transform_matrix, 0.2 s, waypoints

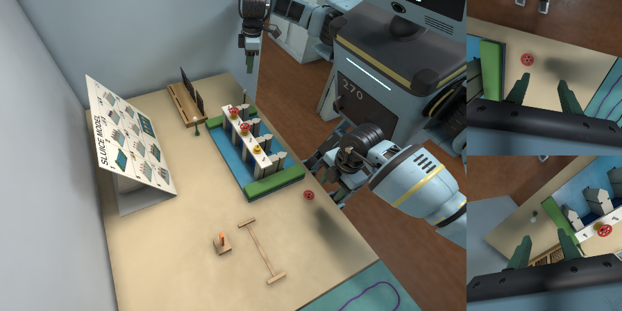R 362 -334 236, 1 0 -100, 41 91 0, 48. L 363 189 135, 0 0 -100, 0 100 0, 52. Base. Camera 789 382 757, -28 -54 -79, -90 44 1
right matrix: -0.912 0.410 0.012 0.362 0.410 0.912 -0.003 -0.334 -0.012 0.003 -1.000 0.236; gripper: 0.048
left matrix: -1.000 -0.005 -0.001 0.363 -0.005 1.000 -0.001 0.189 0.001 -0.001 -1.000 0.135; gripper: 0.052
base: 0.000 0.000 0.000

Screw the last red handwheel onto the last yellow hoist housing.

right matrix: -0.912 0.410 0.013 0.362 0.410 0.912 -0.002 -0.334 -0.012 0.003 -1.000 0.236
left matrix: -0.958 -0.288 -0.001 0.363 -0.288 0.958 -0.003 0.175 0.001 -0.002 -1.000 0.116; gripper: 0.055
